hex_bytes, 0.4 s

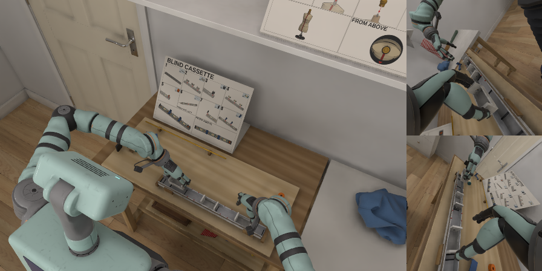R 143 1003 468, 0 100 0, -47 0 88, 74, tips 13 -4 104, 17 81 107, 3 83 105. L -97 1028 606, 8 99 13, -87 0 50, 55, tips 12 -6 105, 17 -73 105, 3 -74 105. Base. Camera 1128, 0 78 62, 100 0 0

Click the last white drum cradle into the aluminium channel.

8008007FC80080080015680080080080080080080080080086082E8D58238208377FD7E986F8248077AD80D7FD7D380D800800800
